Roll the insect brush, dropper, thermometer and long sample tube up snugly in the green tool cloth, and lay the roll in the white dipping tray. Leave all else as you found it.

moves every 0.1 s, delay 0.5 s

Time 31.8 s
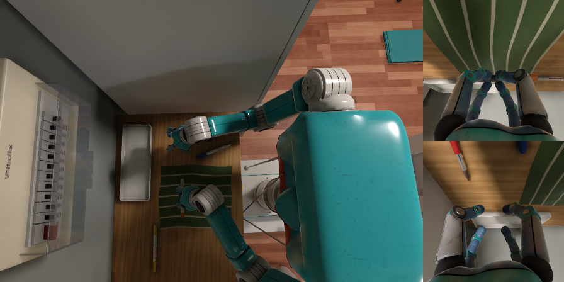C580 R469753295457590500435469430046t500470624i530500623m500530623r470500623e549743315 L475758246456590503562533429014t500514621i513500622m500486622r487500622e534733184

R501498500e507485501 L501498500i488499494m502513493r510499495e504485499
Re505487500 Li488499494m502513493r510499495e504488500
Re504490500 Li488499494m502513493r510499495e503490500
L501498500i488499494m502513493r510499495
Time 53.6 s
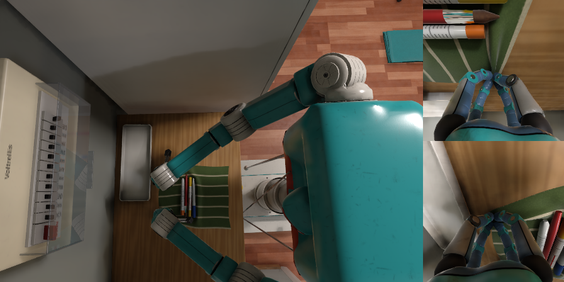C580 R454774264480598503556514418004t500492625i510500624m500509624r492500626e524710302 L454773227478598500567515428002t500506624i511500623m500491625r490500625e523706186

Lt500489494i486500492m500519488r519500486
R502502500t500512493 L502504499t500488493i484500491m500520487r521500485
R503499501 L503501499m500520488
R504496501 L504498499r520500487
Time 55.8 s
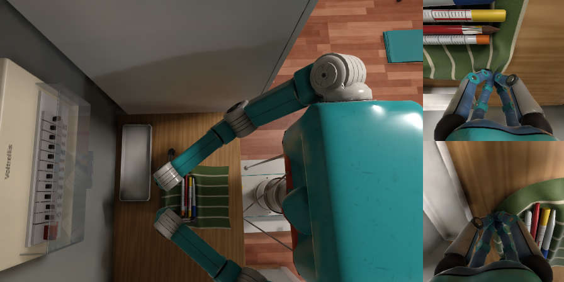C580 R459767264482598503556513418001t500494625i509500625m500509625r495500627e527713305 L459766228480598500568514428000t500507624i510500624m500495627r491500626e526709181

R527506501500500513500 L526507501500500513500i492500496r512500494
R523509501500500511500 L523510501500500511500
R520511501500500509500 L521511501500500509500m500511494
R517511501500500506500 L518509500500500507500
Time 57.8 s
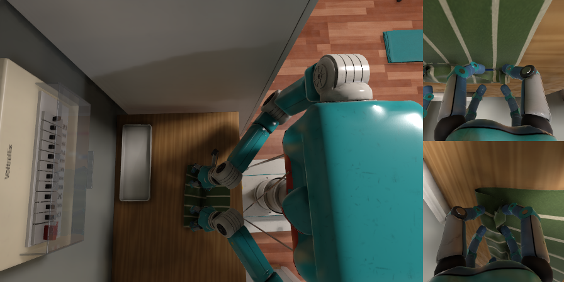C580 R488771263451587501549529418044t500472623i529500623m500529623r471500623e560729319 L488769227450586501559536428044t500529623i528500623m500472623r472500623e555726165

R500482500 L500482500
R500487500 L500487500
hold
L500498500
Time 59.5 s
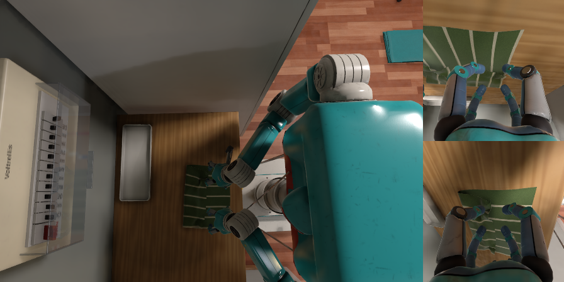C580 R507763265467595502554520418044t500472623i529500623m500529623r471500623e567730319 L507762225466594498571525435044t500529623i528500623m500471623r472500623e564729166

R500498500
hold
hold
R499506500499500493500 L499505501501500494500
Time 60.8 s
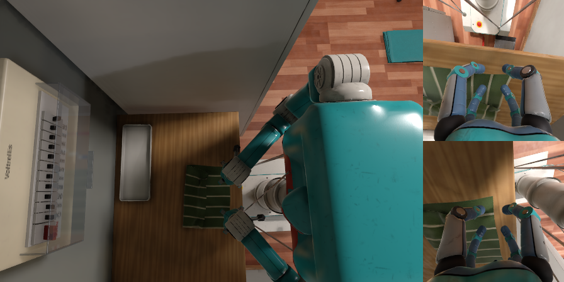C580 R520771265500600500557500418044t500471623i529500623m500529623r471500623e570731316 L520770225498600500580501440044t500529623i528500623m500471623r472500623e568730171

R499501499t500505500i495500500m500495500r505500500 L498502501t500494499i495500500m500504500r505500500
R499501499t500505500i495500500m500495500r505500500 L497502502t500494499i495500500m500504500r505500500
R498501499t500505500i495500500m500495500r505500500 Lt500494500i495500500m500504500
R498501498t500505500i495500500m500495500r505500500 L498501501t500496500i495500500m500504500r504500500
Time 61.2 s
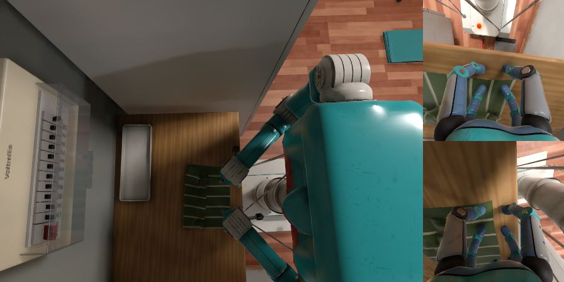C580 R520775265500600500557500418040t500474623i527500623m500527623r473500623e570731316 L520774225499600500580500440042t500528624i527500623m500472623r473500623e568730171

R498501498t500505500i495500500m500495500r505500500 L497501501t500496500i496500500r504500500
R498501499t500504500i495500500m500495500r505500500 L497502501t500495500i495500500m500504500
R497501499t500504500i495500500m500495500r505500500 L497501501i496500500m500503501r504500501
R497501499t500504500i495500500m500495500r505500500 L497501501t500496500i496500500m500503501
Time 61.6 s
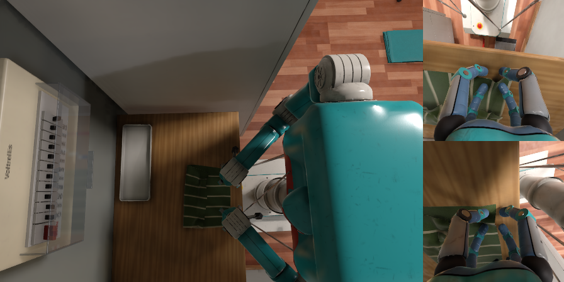C580 R519775265500600500557500418028t500481623i522500623m500522623r478500623e570731315 L519774226499600500580500440030t500521623i521500623m500477622r479500623e567730172

R497501499t500504500i495500500m500495500r504500500 L497501502t500495500i496500500m500504500r504500500
R497501498t500504500i495500500m500495500r504500500 L497501501t500495500i495500500m500504500r504500500
R497501498t500504500i495500500m500495500r504500500 L497501501t500495500m500504500r504500500
R497501498t500504500i495500500m500495500r504500500 L497501502t500495500i495500500
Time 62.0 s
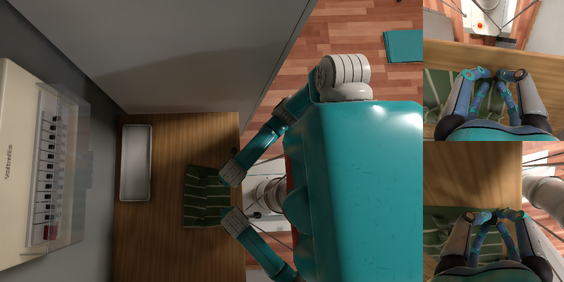C580 R518775264500600500557500418016t500487623i517500623m500516623r484500623e569731315 L518774226499600500580500440022t500516623i516500623m500481622r483500622e567730172

R497501498t500504500i495500500m500495500r504500500 L497501502t500495500i495500500m500504500r504500500
Rt500499500i494500500m500494500r505500500 L497501502t500495500i495500500r504500500
R498502499t500500499i493500499m500494500r506500499 Lt500495500i495500500m500504500r505500500
Ri491500501m500498499r507500499 Lt500494499i493500501m500505500r505500500
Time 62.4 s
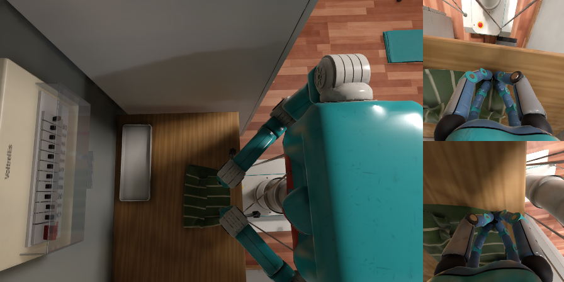C580 R517775263500600500557500418005t500492623i511500623m500510623r489500623e567731314 L517774227499600500580500440011t500510623i511500623m500486623r488500623e566730173

Ri490500500r509500500 Lt500493499i492500501m500505500r501500499
Ri493500498r510500500 Li492500500m500506500r501500499
R499504500t500504498i491500495m500491496r509500497 Lt500493498i493500499m500507499
Rt500507496i485500492m500485493r512500491 L499503499m500509501
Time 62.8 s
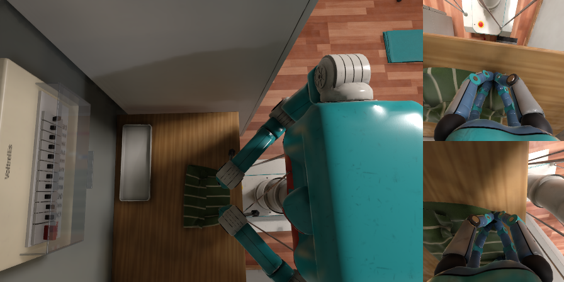C580 R516774262500600500557500418004t500491624i510500625m500509625r490500624e566731313 L516774228499600500580500440004t500507624i508500624m500489623r490500623e565730174

R499501501t500511494i480500488m500480489r516500487 L499501499m500510500
R498497501t500511494i479500488m500480489r517500487 L498497499t500490495i493500497m500510497r505500498
R496491501r517500489 L497492499t500486493i485500493m500511491r511500495
R496485500e497499496 L496487499t500483490i479500489m500517486r516500491
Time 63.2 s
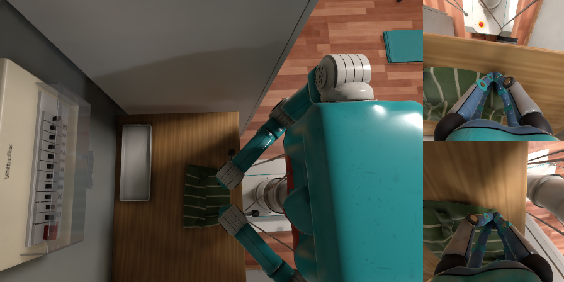C580 R516774262500600500557500418007t500490624i507500628m500510625r493500627e566730313 L516773228499600500580501440002t500507627i504500627m500491625r490500624e564730174

R495484500e496498495 L494484500i477500488m500518486r516500491
R494486500 L493484500t500484491
R495491499 L495489500m500518488
R498496499
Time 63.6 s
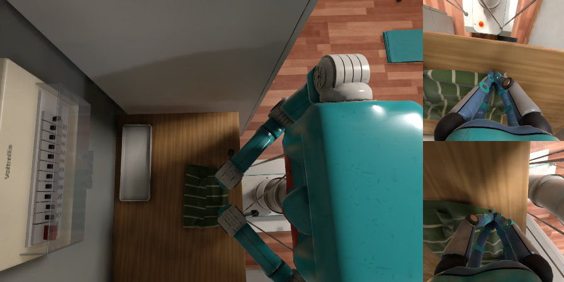C580 R515773262501600500557500418004t500491623i506500627m500509625r493500625e566731313 L515772228499600500580500440000t500506626i507500628m500494628r490500624e564730174

hold
hold
hold
Lm500517489
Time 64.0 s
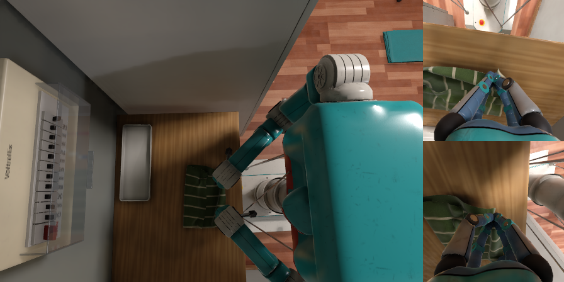C580 R513768262500600500557500418004t500491623i506500627m500509625r493500625e564730311 L513766228499600500580501440000t500504625i506500628m500494625r492500623e561729175

hold
hold
R497495500500500503500 L496496500500500503500
R493490499500500507500 L490491499500500507500
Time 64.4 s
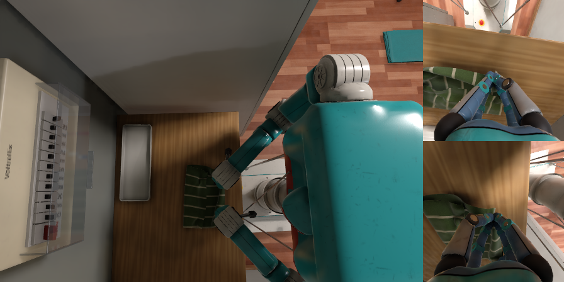C580 R513767262500600500557500418004t500491623i506500627m500509625r493500625e563730311 L512766228499600500580500440000t500504626i506500628m500494625r492500623e561729175

R487486498500500511500 L483486498500500511500
R481483498500500514500 L478482497500500515500
R475484499500500514500 L472483497500500514500
R471488500500500511500 L469486497500500510500
R468493501500500506500 L465491498500500506500
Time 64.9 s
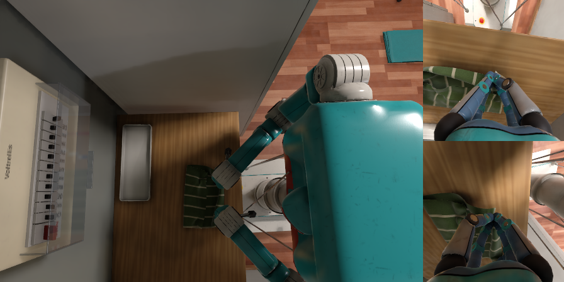C580 R512766262497600500557502418004t500491623i506500627m500509625r493500625e563730311 L511765228496600500580503440000t500504626i506500628m500494625r492500623e561729175

R465495501500500503500 L463496500500500504500
R464497500e477493493 L461499501
R464499500e477492491 L461500500
R463502500500500499500 L462503500500500498500
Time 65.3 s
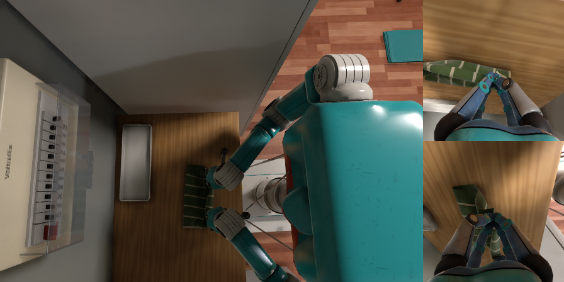C580 R502760262478598500556513418004t500491623i506500627m500509625r493500625e560729313 L500759227477597500578518440000t500504626i506500628m500494625r492500623e558728173

R463505501500500497500 L463507499500500497500
R464510501500500495500 L464511500500500495500
R465514500500500494500 L465513501500500494500
R472516499499500493500 L471515501501500493500
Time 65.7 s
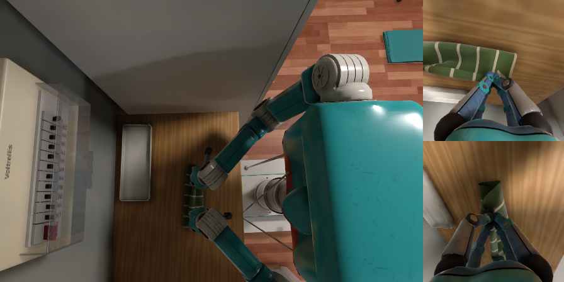C580 R487759262475597501555515418004t500491623i506500627m500509625r493500625e551727312 L484758227473596500577522440000t500504626i506500628m500494625r492500623e548724174

R480516499499500492500 L479516500501500492500
R488514500500500493500 L488514499500500493500
R493510499500500495500 L493511500500500494500
R497505500500500497500t500506497i485500492m500486492r511500492 L496506500500500496500t500491493i483500491m500512492r509500494
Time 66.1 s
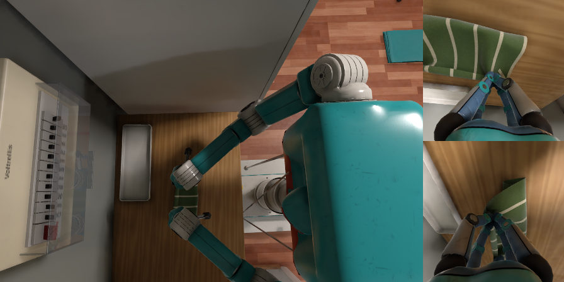C580 R471763263480598501556512418004t500491623i506500627m500509625r493500625e538721308 L468762228479598500578517440000t500504626i506500628m500494625r492500623e536717179

Rt500494499i503500496m500502496r496500496 Lt500509500i501500497m500496498r495500499
R500499500t500483500i519500497m500516498r482500498 Lt500520499i518500496m500481499r482500500
Rt500481501i523500497m500520499r479500500 Lt500521499i522500497m500478499r480500501
Rt500485501i521500499m500519501r481500501 Lt500517498i520500497m500480500r482500501
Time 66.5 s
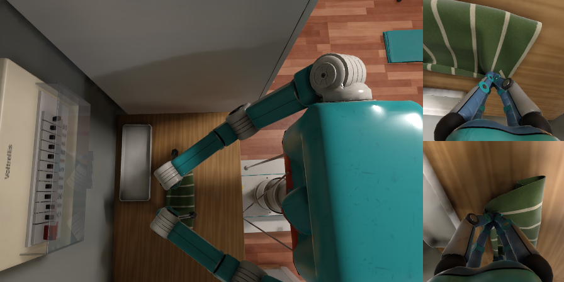C580 R463771263492600500557505418004t500491623i506500627m500509625r493500625e528714303 L459769228490599500579508440000t500504625i506500628m500494624r492500623e526708187

Rt500493500i511500499m500510500r490500500 Lm500489500r491500500
Rt500498500m500504500 Lm500496500
Ri501500500r499500500 Lr499500500
R501497500
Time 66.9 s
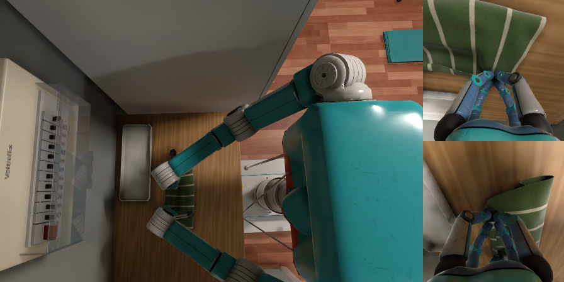C580 R462772263493600500557504418020t500481623i513500624m500515622r485500622e526712302 L459771228493600500580506440017t500516625i512500625m500486623r484500622e523705189

L501497500
R500494501 L501494500
R500491501 L501491500
R500489500 L501490500
R501489499 L501489500
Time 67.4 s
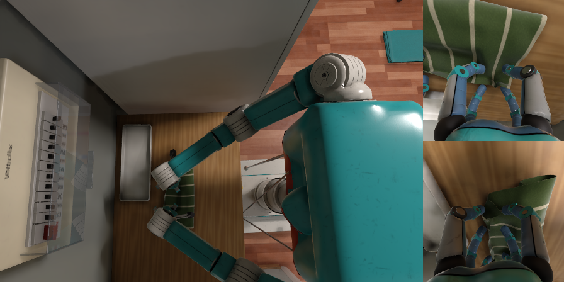C580 R462772262493600500557504418044t500471623i528500623m500528623r471500623e526712302 L459771228493600500580506440044t500528623i528500623m500471623r471500623e523705189

R501491500 L502492500
hold
L501498500
hold
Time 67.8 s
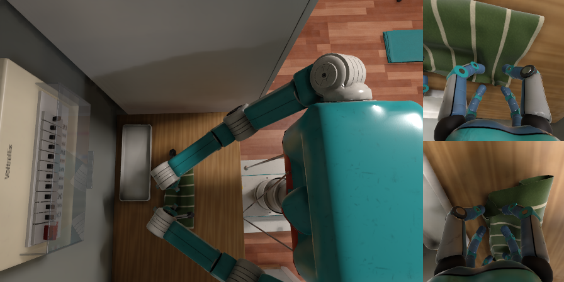C580 R462770263493600500557504418044t500471623i529500623m500528623r471500623e526712302 L459769228492600500580506440044t500528623i528500623m500471623r471500623e523705188

hold
R501497499 L501495500
R501495499 L501490500t500501500i501500500m500499500r499500500
R501493499 L503485490500497501500
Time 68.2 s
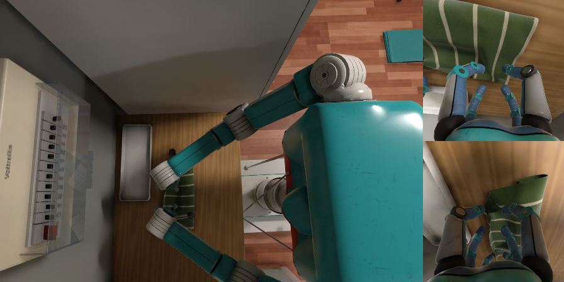C580 R462767263493600500557504418044t500471623i529500623m500528623r471500623e526712303 L459767228492600500580506440044t500528623i528500623m500471623r471500623e524706187

R501491500t500499500i502500500m500502500r499500500 L507480478501493501500
R504488497t500490500i510500500m500510500r490500500 L509483471501486502500
R508486492t500482500i518500500m500518500r482500500 L509488472502478503500
R512488488500498501500t500480500i521500500m500521500r479500500 L508492472502473504500
R516491484501495502500r485500500 L508494472502471504500
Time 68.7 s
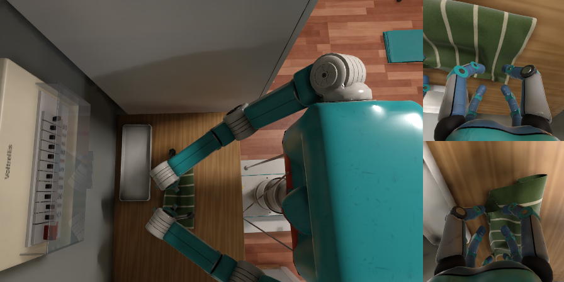C580 R462767262493600500557504418044t500471623i529500623m500528623r471500623e526712303 L459765228492600500580506440044t500529623i529500623m500471623r471500623e524706187

R519494481501494503500 L509494471502471504500
R519496480501494504500 L509494470503472505500
R519497481500494504500 L509494470503472505500
R519497481500494504500 L509493471502472504500e518510492
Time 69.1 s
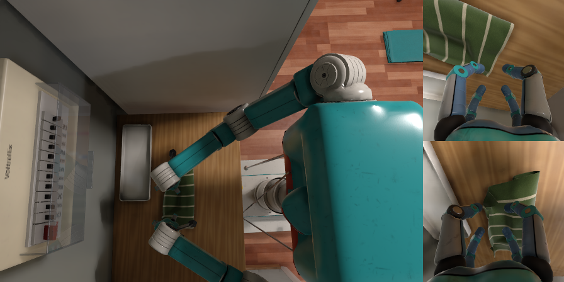C580 R464763261493600500557504418061t500462624i536500623m500536623r463500623e526712302 L462759217489599500590510458045t500529623i529500623m500470623r470500623e529712178

R516498484501494503500 L508494476501475503500e514507494
R513499488501495503500 L506495481501481503500
R508498493 L504496488501489502500
R504498497
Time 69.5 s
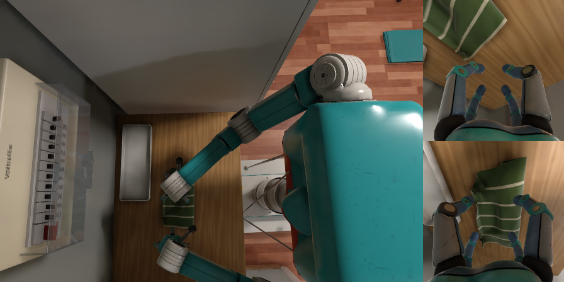C580 R470761253489599500563507423089t500449624i551500623m500551623r449500623e530715300 L465757204483599498599517499045t500529623i529500623m500470623r470500623e538719173

L501498500500499500500
hold
R500499500
R499507500500500496500
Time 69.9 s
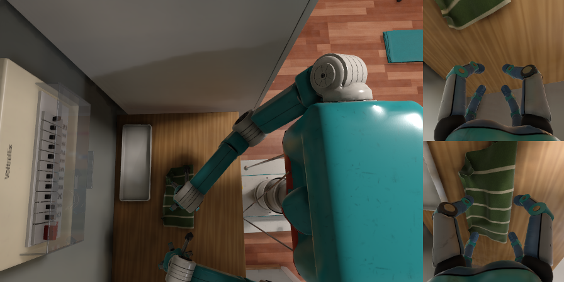C580 R477760246484599500569512428089t500449624i552500623m500552623r449500623e534717299 L468755193479598495591521535045t500529623i529500623m500470623r470500623e545722170

R498518499500500490500
R499521499500499489500 L500499500
R500518499500499492500e490492495
R501515500500500495500e492494498
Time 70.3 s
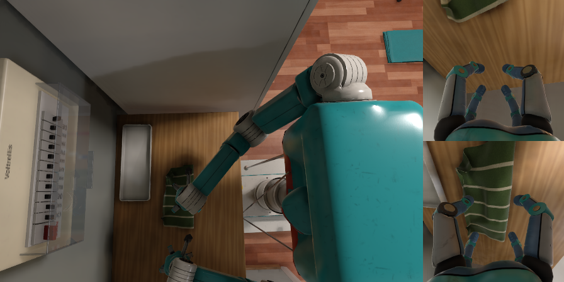C580 R478760245483599500569512429089t500449624i552500623m500552623r449500623e535717298 L468755191479598494589522539045t500529623i529500623m500470623r470500623e545723170

R501513501500501497500
R501509500500500498500
R500507499
R500504499
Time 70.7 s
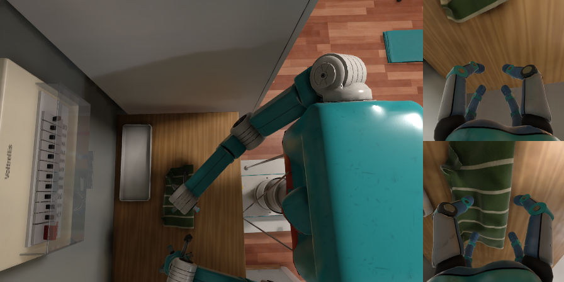C580 R477768245496600500571503429089t500449624i552500623m500552623r449500623e532715296 L468755192479598494590522539045t500529623i529500623m500470623r470500623e545723170

R500500500
hold
Rt500506500i494500500m500494500r506500500
Rt500512500i488500500m500488500r512500500
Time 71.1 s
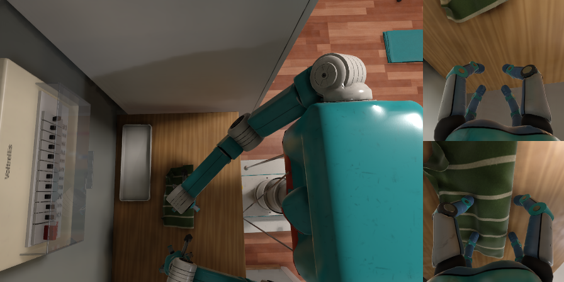C580 R478774245500600500570500429089t500449624i552500623m500552623r449500623e530713295 L468755192479598494590522539045t500529623i529500623m500470623r470500623e545723170

Ri488500500m500488500r512500500
Rt500508500i488500500m500488500r512500500
R501499500500500499500t500511500i499500500m500488500r512500500
Rt500512499i501500500m500500499r505500500
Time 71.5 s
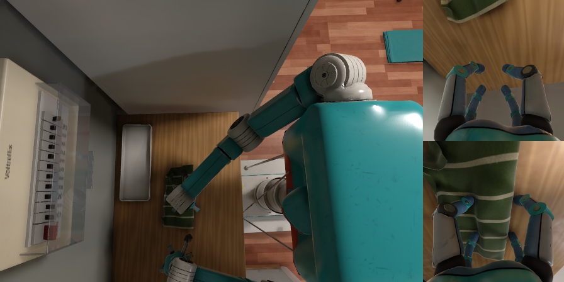C580 R477775245500600500570500429089t500449624i552500623m500551623r449500623e529713294 L468755192479598494590522539045t500529623i529500623m500470623r470500623e545723170

Rt500503499i494500499m500495499r505500499
R501499501500500500500t500504498i489500498m500491498r508500498
Ri488500499
Rm500491499r508500499
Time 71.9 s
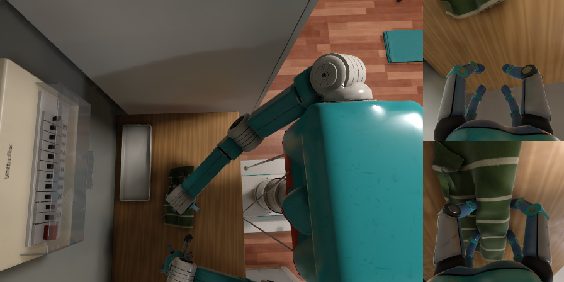C580 R477774245500600500570500429071t500458624i543500624m500543624r457500624e529713294 L468755192479598494590522539045t500529623i529500623m500470623r470500623e545723170

hold
Ri490500499
hold
hold
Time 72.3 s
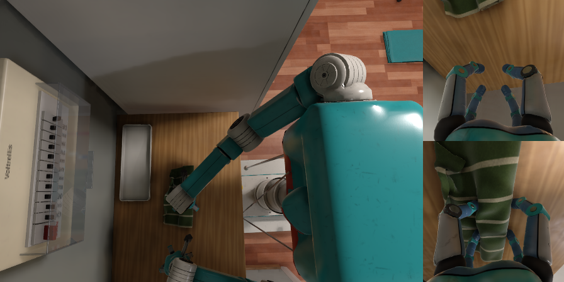C580 R477775245501600500570499429069t500460623i544500623m500543623r458500623e529712294 L468755192479598494590522539045t500529623i529500623m500470623r470500623e545723170

hold
hold
hold
hold
hold
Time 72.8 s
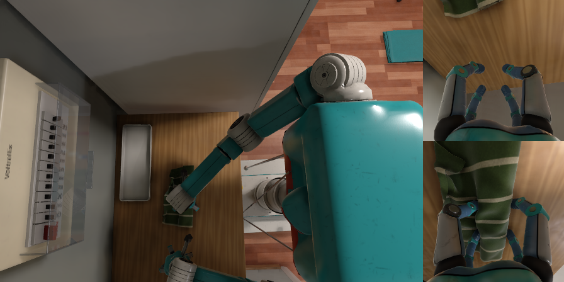C580 R477775245501600500570499429069t500460623i543500623m500542623r458500623e529713294 L468755192479598494590522539045t500529623i529500623m500470623r470500623e545723170

hold
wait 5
R501496500
R501493500
R501491500
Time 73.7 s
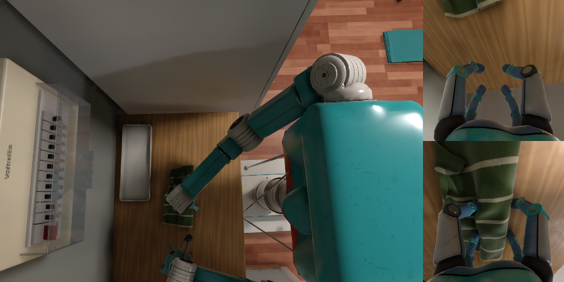C580 R477775245501600500570499429069t500460623i543500623m500542623r458500623e529713294 L468755192479598494590522539045t500529623i529500623m500470623r470500623e545723170

R501488500
R500485500
R500483500
R501481500
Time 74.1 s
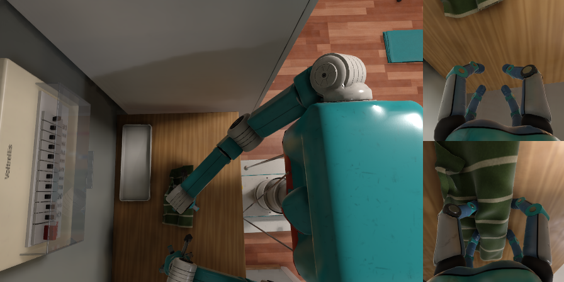C580 R477774245501600500570499429069t500460623i543500623m500542623r458500623e529713294 L468755192479598494590522539045t500529623i529500623m500470623r470500623e545723170

R501483500
R501490500
hold
hold
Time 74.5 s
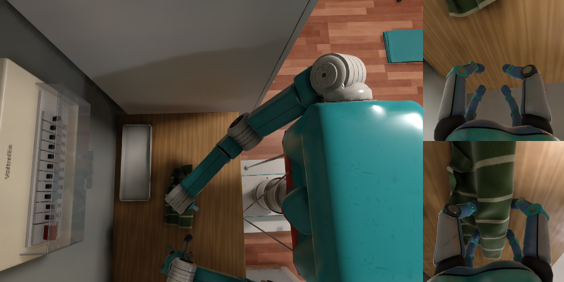C580 R477769245501600500570499429069t500460623i543500623m500542623r458500623e529713295 L468755192479598494590522539045t500529623i529500623m500470623r470500623e545723170

hold
hold
hold
hold
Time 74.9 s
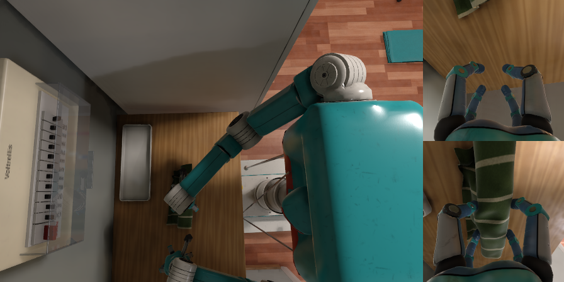C580 R477764245501600500570499429069t500460623i543500623m500542623r458500623e529712296 L468755192479598494590522539045t500529623i529500623m500470623r470500623e545723170

hold
hold
hold
hold
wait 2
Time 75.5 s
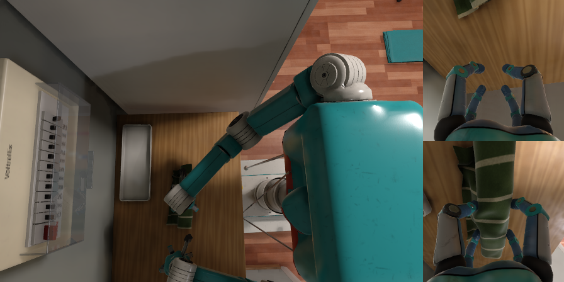C580 R477764245501600500570499429069t500460623i543500623m500542623r458500623e529712296 L468755192479598494590522539045t500529623i529500623m500470623r470500623e545723170

hold
hold
hold
hold
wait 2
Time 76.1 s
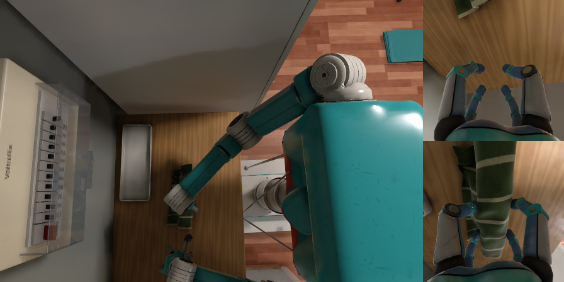C580 R477764245501600500570499429069t500460623i543500623m500542623r459500623e529712296 L468755192479598494590522539045t500529623i529500623m500470623r470500623e545723170

hold
hold
hold
hold
hold
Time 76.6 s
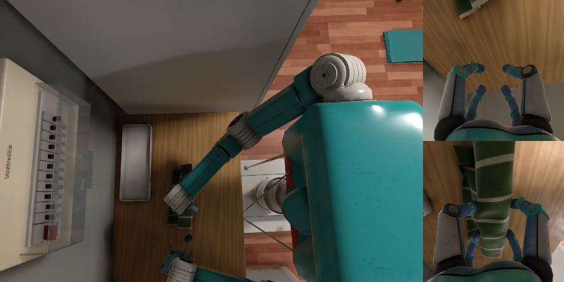C580 R477764245501600500570499429069t500460623i543500623m500542623r458500623e529712296 L468755192479598494590522539045t500529623i529500623m500470623r470500623e545723170

hold
hold
hold
hold
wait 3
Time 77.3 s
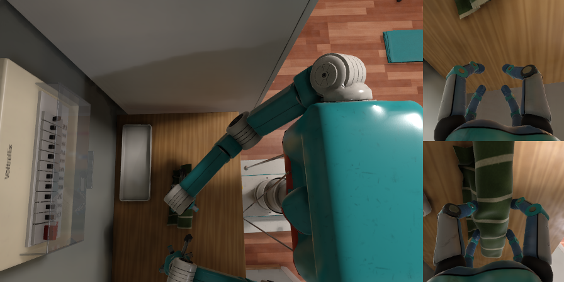C580 R477764245501600500570499429069t500460623i543500623m500542623r458500623e529712296 L468755192479598494590522539045t500529623i529500623m500470623r470500623e545723170

hold
hold
hold
hold
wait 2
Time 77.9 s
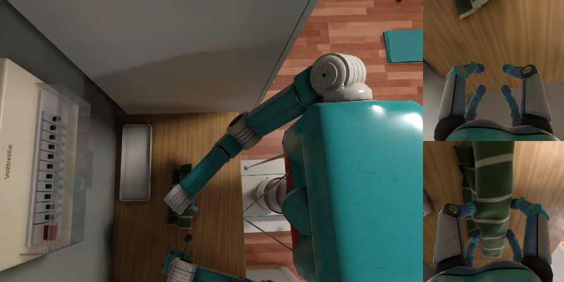C580 R477764245501600500570499429069t500460623i543500623m500542623r458500623e529712296 L468755192479598494590522539045t500529623i529500623m500470623r470500623e545723170

hold
hold
hold
hold
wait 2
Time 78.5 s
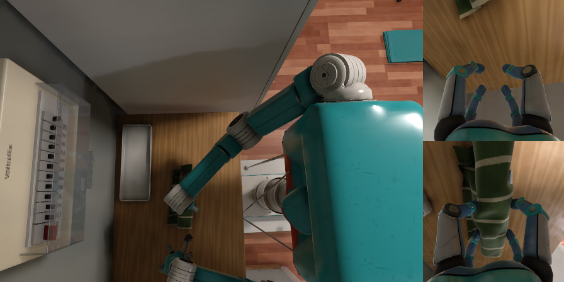C580 R477764245501600500570499429069t500460623i543500623m500542623r458500623e529712296 L468755192479598494590522539045t500529623i529500623m500470623r470500623e545723170

Rt500504499i494500499m500495499r505500499
Rt500504500i495500500m500496500r504500500
Rt500506501i495500501m500495501r505500501
Rt500510501i490500501m500490501r510500501
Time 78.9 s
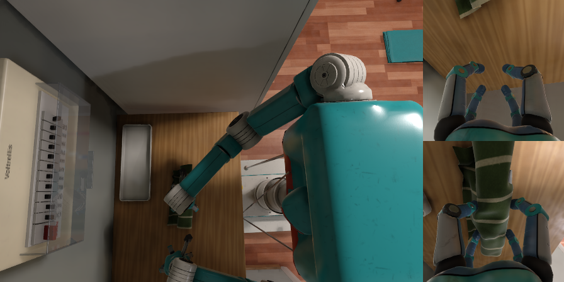C580 R477764245501600500570499429068t500460623i542500623m500541623r459500623e529712296 L468755192479598494590522539045t500529623i529500623m500470623r470500623e545723170

Rt500511501i489500501m500489501r511500501
Rt500502499i497500499m500497499r503500499
Rt500504499i493500498m500493498r507500498
Rt500501500i498500500m500499500r501500500
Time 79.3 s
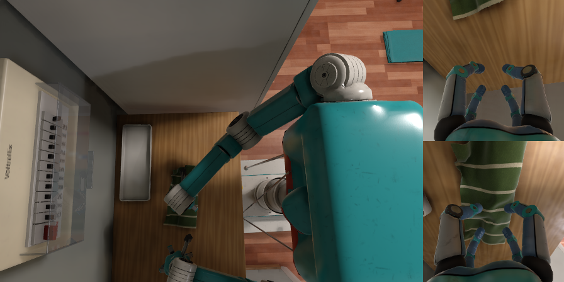C580 R477764245501600500570499429053t500467622i532500622m500533622r467500622e529712296 L468755192479598494590522539045t500529623i529500623m500470623r470500623e545723170

Rt500505499i494500499m500494499r506500499 L501498500500501500500
L501499500500500500500
Rt500503499
Rt500502500i497500499r503500499
Rm500498500
